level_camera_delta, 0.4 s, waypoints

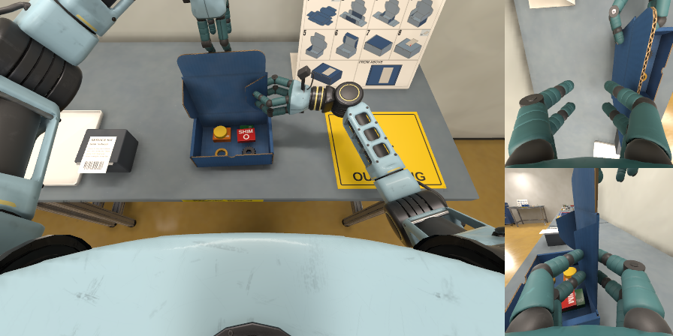R 19 447 413, -97 14 21, 21 0 98, 10, tips 18 -14 130, 19 12 130, -19 14 131, -19 -12 130. L -75 326 472, 7 98 19, 2 19 -98, 41, tips 19 29 132, 19 -29 131, -19 -29 131, -19 29 131. Base. Head 0 66. Camera 1419, 0 91 40, 100 0 0

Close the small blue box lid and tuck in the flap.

R499500500500500500490t500507499i500490495m500489496r500509496 L515503497503500508499i500500500m500500501r500500500 B500500500
